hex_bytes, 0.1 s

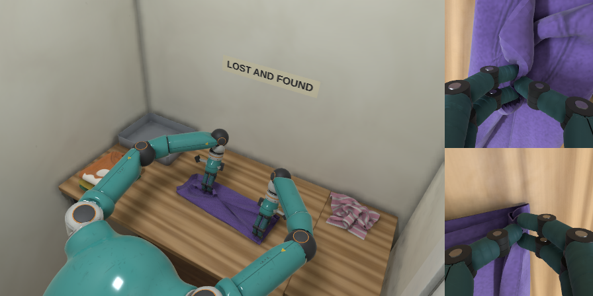R 178 1058 804, -27 88 -38, -51 -47 -72, 0, tips 0 -5 142, 12 7 145, -12 5 144. L -18 1039 1018, -16 96 -24, 34 28 90, 0, tips 0 4 141, 12 -8 145, -12 -6 144. Base. Camera 1885, 2 63 78, 100 -4 0

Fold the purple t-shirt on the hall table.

7FC7E17F18767FA7FCFFF8007D880D80082780D80082780E7F980B81A7C77E3805FFF80082681D8007D781C8007E481D800800800
